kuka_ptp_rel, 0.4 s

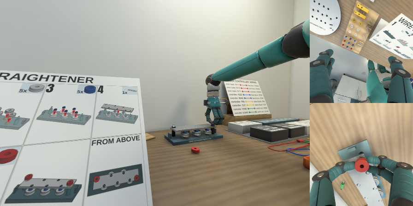R joints 76 103 -83 70 111 -77 -155, 384 -657 68, -1 0 -100, -75 67 1, 23, tips 0 -21 129, 12 20 130, -12 19 130. L joints 131 69 -84 71 -65 114 -55, 487 283 377, 0 0 -100, 0 -100 0, 126, tips 0 75 145, 12 -74 147, -12 -74 147. Torso joints 465. Base. Head -41 2. Camera 175 -60 203, 75 -66 -4, -66 -75 0

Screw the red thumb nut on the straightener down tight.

R: PTP_REL {A1 4.72, A2 0.80, A3 -5.32, A4 0.95, A5 0.72, A6 1.14, A7 46.88}
R: GRIP(6.0)
R: SET_thumb({thumb_x 0.0, thumb_y 3.4, thumb_z 0.2})
R: SET_index({index_x 0.0, index_y -3.0, index_z -1.1})
R: SET_middle({middle_x 0.0, middle_y -2.8, middle_z 0.3})
L: PTP_REL {A1 0.42, A2 0.18, A3 0.12, A4 0.06, A5 0.00, A6 0.23, A7 0.08}
SET_torso({t1 -1.3})
